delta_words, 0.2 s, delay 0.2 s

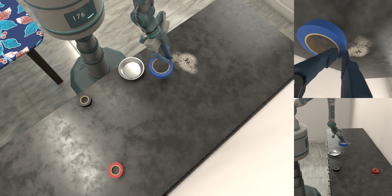R 96 806 510, 47 85 -26, 49 -1 87, 15. Camera 904, -1 93 36, 100 1 0

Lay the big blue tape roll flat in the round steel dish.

R left 100 down 3 away 19 cw 4 close 15
